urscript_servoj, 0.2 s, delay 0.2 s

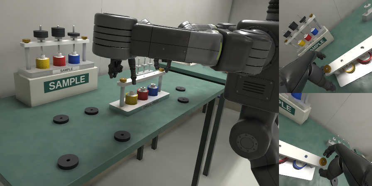R joints 92 40 -90 119 53 -91 91, 466 -132 996, 1 -1 -100, 98 -20 1, 46, tips 15 16 124, 23 77 125, 7 77 125, -10 40 66, -21 39 59. L joints 97 49 -95 121 56 -77 77, 466 164 998, -1 0 -100, -100 0 1, 96, tips 15 10 124, 24 -103 125, 6 -104 125, -10 -40 66, -21 -39 59. Torso joints 310. Base. Camera -119 847 1272, 55 -76 -35, -79 -61 9
servoj([1.6052, 0.6981, -1.5774, 2.0821, 0.9175, -1.5799, 1.5822]) # right
rq_move(133) # right
set_thumb([0.015, 0.016, 0.124]) # right
set_index([0.023, 0.077, 0.125]) # right
set_middle([0.007, 0.077, 0.125]) # right
set_ring([-0.010, 0.040, 0.066]) # right
set_little([-0.021, 0.039, 0.059]) # right
servoj([1.6855, 0.8590, -1.6594, 2.1095, 0.9855, -1.3433, 1.3373]) # left
rq_move(0) # left
set_thumb([0.015, 0.010, 0.124]) # left
set_index([0.024, -0.103, 0.125]) # left
set_middle([0.006, -0.104, 0.125]) # left
set_ring([-0.010, -0.040, 0.066]) # left
set_little([-0.021, -0.039, 0.059]) # left
set_torso([0.310])
set_base([0.000, 0.000, 0.0000])

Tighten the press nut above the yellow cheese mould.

rq_move(134) # right
set_index([0.023, 0.077, 0.126]) # right
set_middle([0.006, 0.077, 0.125]) # right
set_little([-0.021, 0.040, 0.059]) # right
servoj([1.6778, 0.8071, -1.6527, 2.1079, 0.9586, -1.4613, 1.5111]) # left
rq_move(105) # left
set_thumb([0.015, -0.014, 0.124]) # left
set_index([0.024, -0.081, 0.125]) # left
set_middle([0.006, -0.082, 0.125]) # left
set_base([0.000, 0.000, -0.0001])
